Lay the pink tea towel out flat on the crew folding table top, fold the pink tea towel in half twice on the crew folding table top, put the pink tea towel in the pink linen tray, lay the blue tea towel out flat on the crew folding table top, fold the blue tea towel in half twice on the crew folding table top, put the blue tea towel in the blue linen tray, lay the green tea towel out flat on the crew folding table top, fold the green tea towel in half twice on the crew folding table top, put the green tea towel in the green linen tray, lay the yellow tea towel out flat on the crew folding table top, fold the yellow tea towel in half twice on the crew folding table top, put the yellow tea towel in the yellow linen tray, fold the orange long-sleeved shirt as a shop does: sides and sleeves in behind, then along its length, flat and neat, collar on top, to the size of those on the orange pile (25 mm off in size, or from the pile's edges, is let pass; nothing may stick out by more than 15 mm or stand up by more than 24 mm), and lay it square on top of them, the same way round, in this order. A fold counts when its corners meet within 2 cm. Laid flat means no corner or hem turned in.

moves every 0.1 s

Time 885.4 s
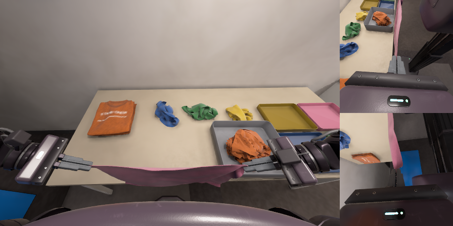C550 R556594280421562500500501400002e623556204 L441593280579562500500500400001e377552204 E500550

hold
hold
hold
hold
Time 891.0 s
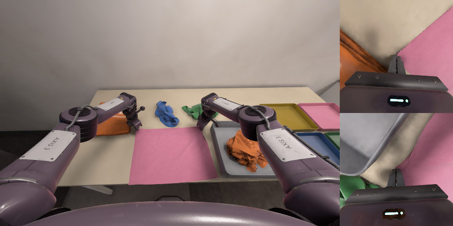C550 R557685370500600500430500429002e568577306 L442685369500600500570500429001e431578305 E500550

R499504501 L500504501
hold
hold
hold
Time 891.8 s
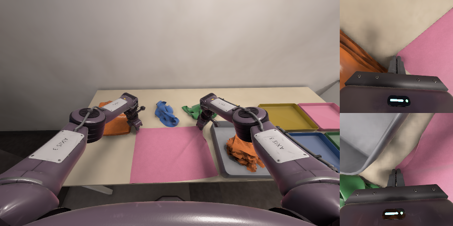C550 R557686371500600500430500429002e564578306 L442685370500600500570500429001e435579305 E500550

R501499498500500500525 L499499500500499500525e508500501
L498499499e508501500
R502500498500501500519 L498499499501500500527e508501500
R503500499e490501500 L498500499e510502500
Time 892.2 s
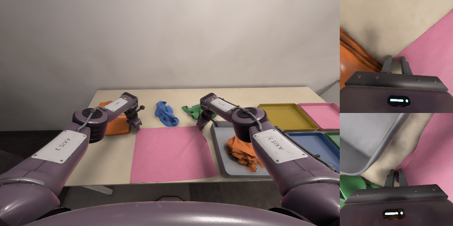C550 R557686371500600500429500430013e564579306 L441685371500600500571500429030e437579305 E500550

R505500501e489502500 L496500500e514503500
R507501503e484506499 L495500501e516504500
R507500504e480509497 L496499502e516505499
R506499505e484509497 L495499503e511504499
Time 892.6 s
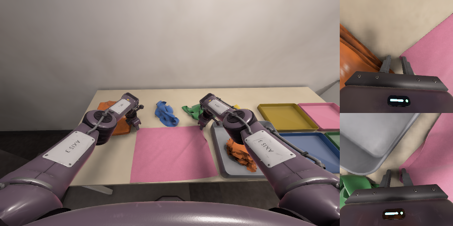C550 R560686374500600500429500430030e558581305 L439685373500600500571500429030e442581305 E500550

R506499504e491506498 L494498503e505501500
R507495503e499500500 L494495502e499496502
R507491502e504493503 L495491501e495491504
R506484501e509485506 L496484500e490485506
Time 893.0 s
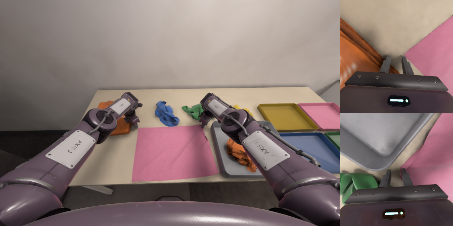C550 R563684376500600500429500430030e557581305 L437683375500600500571500429030e442580305 E500550

R503478499e514480508 L497478499e485480507
R501477498e515481507 L498478498e483480506
R501482497 L500482496e489486504
R501490496 L500490496e498493502
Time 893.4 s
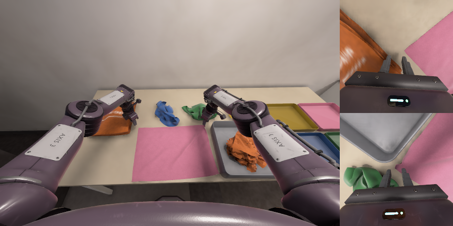C550 R564675377500600500429500430030e563574308 L436675376500600501571500429030e435573307 E500550

R500497496 L500497496e503499501
Le505501501
hold
hold
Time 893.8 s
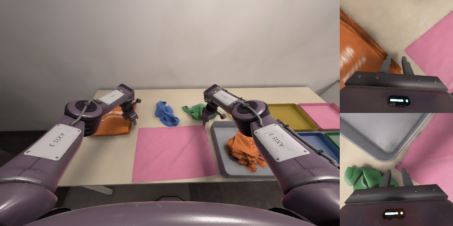C550 R564675377500600500429500430030e563573308 L436674376500600500571500429030e434572307 E500550

hold
hold
L501501490499502500500
L503501483499505500500
L506500474500510500500
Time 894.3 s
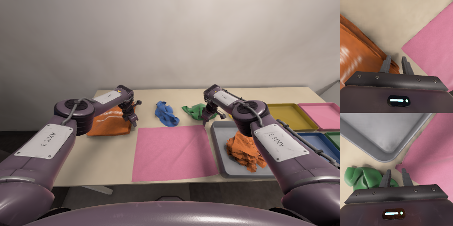C550 R563675377500600500429500430030e563573308 L437675373500600499568500427030e429571307 E500550

L508499466501514500500e455491490
L510500460501516500500
L512501458500517500500
L513501457499517500500
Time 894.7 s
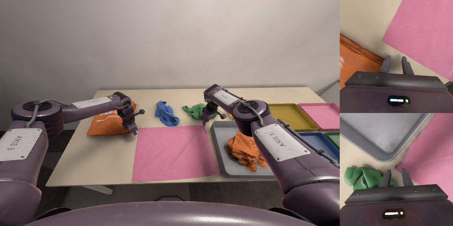C550 R564675377500600500429500430030e564573308 L441674357500600501550501413030e410567301 E500550

L513501457499518500500
L512500457500518500500
L511500457500517500500
L511501457499517500500
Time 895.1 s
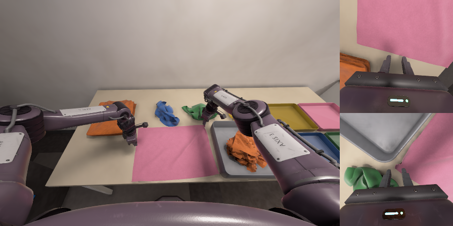C550 R564675377500600500429500430030e564573308 L447674337499600501522501402030e401565296 E500550

L512502458499517500500
L512505463500514500500
L511509469500511500500
L509515477500507500500
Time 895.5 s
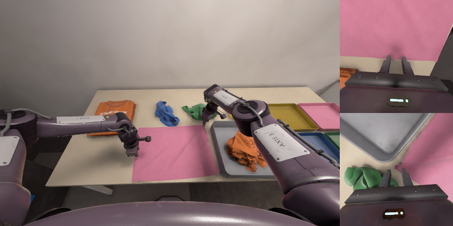C550 R564675377500600500429500430030e564573308 L452677322499600501502501400030e397566293 E500550

L507520485
L505520491499501499500
L503517494
L501513497
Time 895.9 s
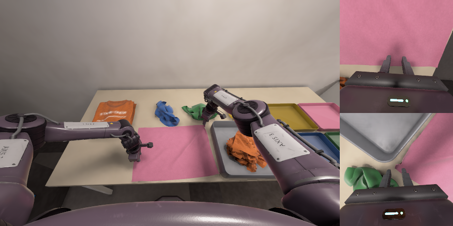C550 R564675377500600500429500430030e563573308 L454684319500600500500500400030e399571293 E500550

L501510497
L501506499
L500504499
hold
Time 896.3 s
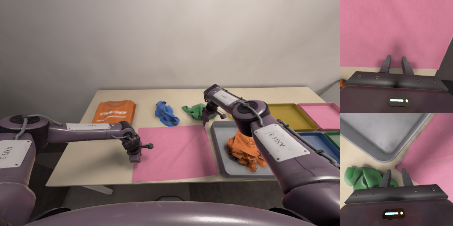C550 R564675377500600500429500430030e563573308 L454687318500600500500500400030e400572293 E500550

hold
L498503498
L495502498
L490502498
L486502499e494494498
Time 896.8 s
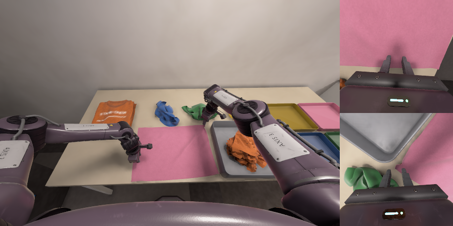C550 R563675377500600500429500430030e563573308 L453686318500600500500500400030e399572292 E500550

L483503499
L483503499
L483503498
L484502498
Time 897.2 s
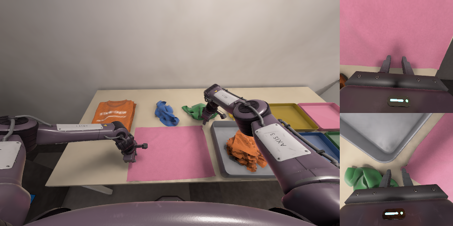C550 R564674377500600500429500430030e564573308 L446686318500600500500500400030e395570290 E500550

L487502498
L492502498
L496502498
hold
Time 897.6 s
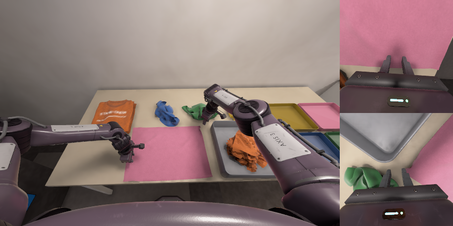C550 R564674377500600500429500430030e564573308 L442686318500600500500500400030e393569289 E500550

hold
L499499499
L499495499
L499489500
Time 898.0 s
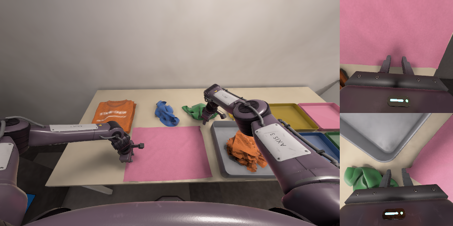C550 R564675377500600500429500430030e564573308 L442685318500600500500500400030e393568288 E500550

L499484501501499501500
R499499496 L500483507501496500500
R497500496500499500504 L500485514500493500500
R494500496 L499487525500488500500
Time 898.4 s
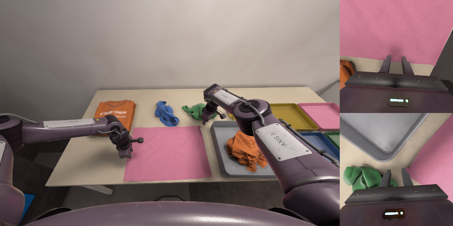C550 R563674377500600500430500429030e564572309 L442677323500600501508501400030e392565288 E500550

R492501496500499500500 L498490532499485500504e512495513
R492501496 L497493536500483500500e515496515
R492501496500499500500 L496494539500482500500
R492500495 L495493539500482500500
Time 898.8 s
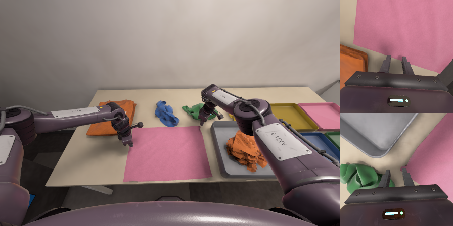C550 R559675376500600500430500428034e564572308 L440674340500600500534500406034e397564293 E500550

R491500495500499500500 L496492539500482500505
R492501495500499500500 L497494537500483500500
R493502495500499500500 L498497535501483500497
R495503495 L497502534501484501500
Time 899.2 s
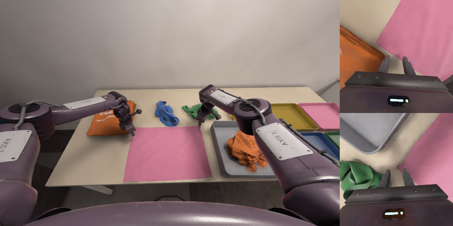C550 R555675375500600500431500427034e564572308 L438672356500600500558500418036e405566298 E500550

R497502495 L496505533500486501500
R498502496 L496508529500488500500
R499502498 L496510526501489500500
R498502497 L496508519501492500500
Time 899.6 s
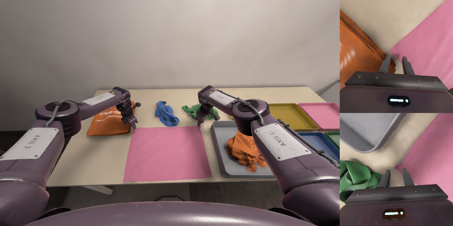C550 R554676375500600500431500427034e563572308 L437675369500600500571500430033e420571304 E500550

L498504511501495501500
L499501504
hold
L499500498500500500500
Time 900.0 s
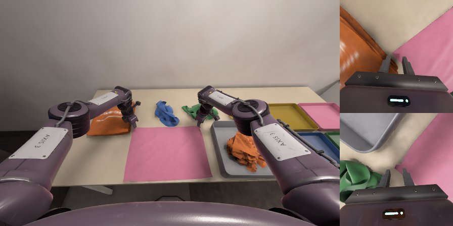C550 R554676375500600500431500427034e563572308 L436676371499600500573500432033e425573306 E500550

hold
hold
hold
hold
R500503497 L500503497
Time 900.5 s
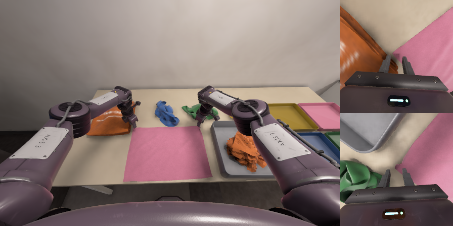C550 R554676375500600500431500427034e563572308 L436676371500600500573500432033e426573306 E500550

R500507497 L500507497
R500514497 L499514497
R499518497 L499518497
R499516497 L500518496
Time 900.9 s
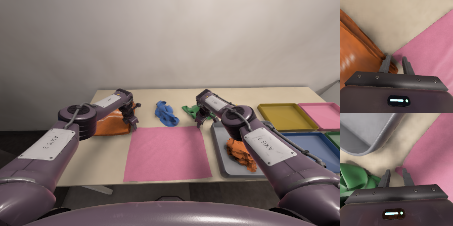C550 R554681375500600499431500427034e555579306 L436680371500600500573500432033e431576306 E500550

R499512497 L500515496
R499510497 L499517495e517510498
R499509498 L497517494e511509497
R499506499e503499500 L497511496
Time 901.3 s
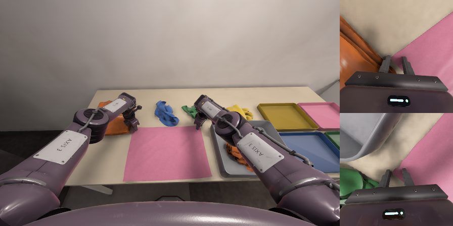C550 R554686375500600499431500427034e552583305 L436686371499600500573501432033e437580305 E500550

R499505497e503497501 L498504498
Le501501500
hold
hold
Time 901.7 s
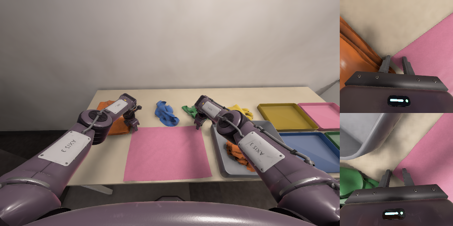C550 R554686376500600500431500427034e553582306 L436686372500600500573500432033e439581306 E500550

hold
R499505496500500500495 L498503497500500500494
hold
hold
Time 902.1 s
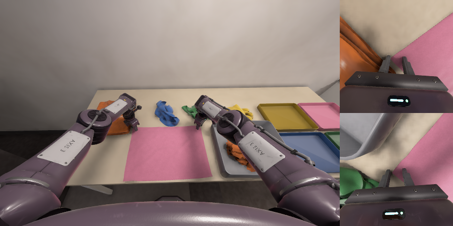C550 R554686376500600499431499427034e553582306 L436686372500600500573500432029e438581306 E500550

R499505496500499499505
R501505497501499499494 L499503497500500501496
L500503496
R501505497500501500495 L501503496500500501494e500499500
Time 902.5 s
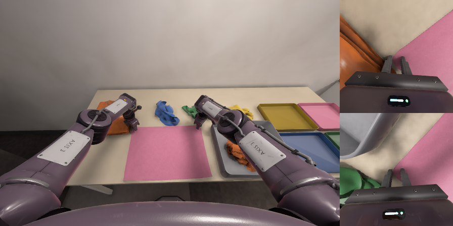C550 R553686375500600500432500427024e554581306 L436686372500600500573500432023e438580306 E500550

L501503496e500499500
R501506497501500499495 L501503496500500500495e498499500
R500506496 Le496499500
R501506496500500499495 L501503496500500501496
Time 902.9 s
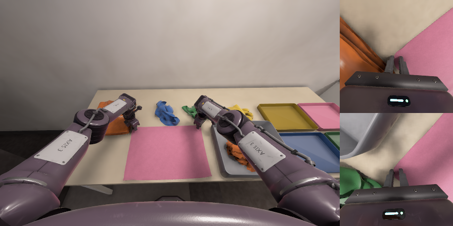C550 R553686375500600500431500427014e554581306 L437686372500600500573500432014e437580306 E500550

R500506496
R501506496501500500497 L500504496500500500497
R501506495501500500500
R501506495 L500504496
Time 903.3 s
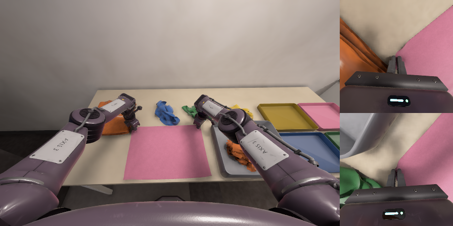C550 R552686375499600500431500427006e555580306 L437686371500600500574500432005e435579306 E500550

L501504496
R500506494 L501504495
L502504495
R500506494499500500495 L502504495500500501495
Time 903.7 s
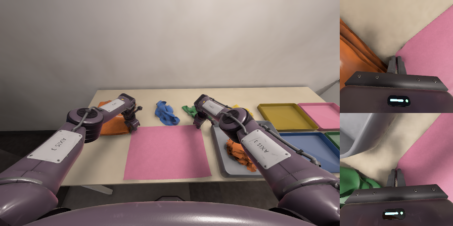C550 R552686375500600500431500427005e555580306 L438686371500600500574500432004e433579306 E500550

hold
hold
R500506494
hold
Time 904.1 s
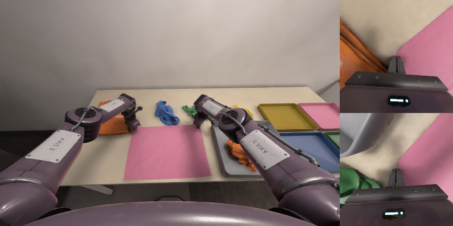C550 R552686375500600500431500427002e555580306 L438686370499600501574501432001e432578306 E500550

hold
hold
hold
R501504494 L500502496
R501501493500499500500 L500499495499501500500
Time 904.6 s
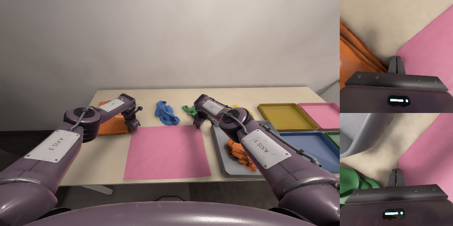C550 R552686374500600500432500427002e555580306 L438686370500600501573501432001e432578305 E500550

R502496493 L500494495499502500500
R503490494499498499500 L499488494500502500500
R502484495500497499500 L499484493500503500500
R501483492500496500500 L498483492500504500500
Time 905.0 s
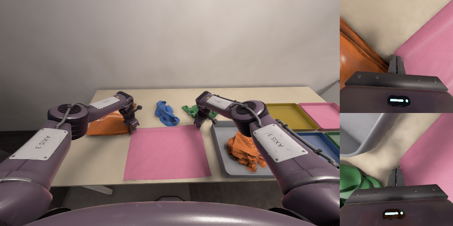C550 R552681372501600500434500425002e563573308 L438681368500600500571500429001e424574305 E500550

R502482488500494500500 L499483488500506500500
R503482484500491500500 L500482483500509500500
R502481480500489500500e527474499 L501481477500511500500
R501481477500487500500e525474498 L501481475500513500500
